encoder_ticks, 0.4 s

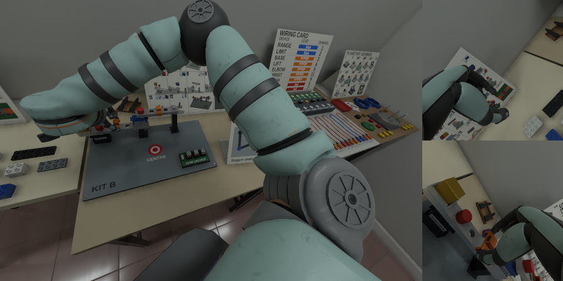R joints 122 37 -108 97 -145 105 -107, 586 -97 891, 3 -30 -95, 91 -38 15, 19, tips 13 16 105, 12 60 105, 5 37 53. L joints 102 57 -55 69 111 -87 32, 688 192 1056, 3 0 -100, -88 48 -3, 18, tips 13 -18 104, 13 -61 105, 5 -37 62. Torso joints 154. Base. Head -44 41. Camera 182 -57 1258, 36 -52 -77, -67 -72 17
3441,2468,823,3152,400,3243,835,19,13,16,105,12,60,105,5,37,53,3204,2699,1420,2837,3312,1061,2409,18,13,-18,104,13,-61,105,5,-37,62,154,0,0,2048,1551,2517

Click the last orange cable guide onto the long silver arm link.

3440,2473,822,3155,398,3240,837,4,13,28,102,14,49,102,5,37,54,3204,2699,1420,2836,3311,1061,2409,18,13,-19,104,13,-60,105,5,-37,61,153,0,0,2048,1552,2517
